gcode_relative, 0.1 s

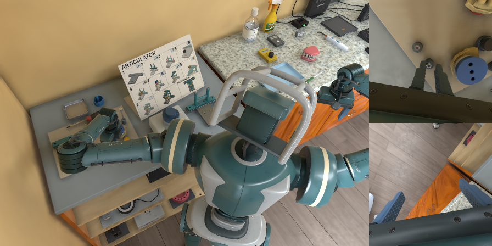R 384 -290 288, 0 0 -100, 0 100 0, 110. L 173 562 54, 0 9 -100, 100 -4 0, 19. Base. Camera -407 80 1119, 58 15 -80, 25 -97 1

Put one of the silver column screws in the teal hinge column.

T2 G91 G1 X-1.1 Y-1.2 Z-1.8
